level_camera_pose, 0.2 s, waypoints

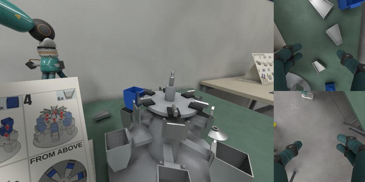R 449 -65 -133, 0 100 -1, 26 1 96, 76, tips 0 -47 145, 12 46 147, -12 46 146. L -341 159 403, -1 100 0, -14 0 99, 76, tips 0 47 145, 12 -46 147, -12 -46 146. Base. Head 30 21. Camera 323, 0 36 93, 100 0 0
R612484217500600499526501596076t500500500i500500500m500500500 L415540351499600500486500599076t500500500i500500500m500500500 B500500500 E500500

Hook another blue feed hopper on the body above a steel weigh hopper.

L401544354499600500473499596076
